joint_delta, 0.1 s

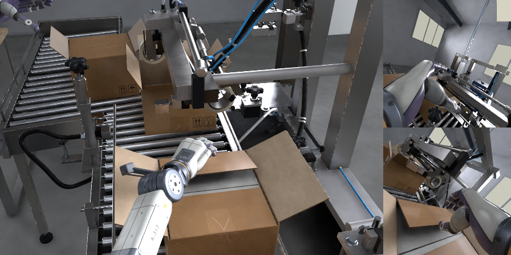R joints 46 29 -61 91 22 -22 31, 654 8 275, 47 39 -79, 60 51 61, 43, tips 13 17 124, 21 74 125, 4 75 125, -12 75 122, -27 77 109. L joints 15 19 62 143 56 -85 44, 401 443 570, 87 -39 -31, -49 -75 -44, 96, tips 15 12 123, 21 -106 124, 4 -106 125, -13 -107 122, -28 -104 102. Torso joints 867. Base. Camera 323 -674 904, 35 75 -57, 90 -43 -1

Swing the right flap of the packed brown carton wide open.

R503510501511508498501493t504507499i500500500m500500500r500500500l500500500 L500500500500500500500500 B500500500
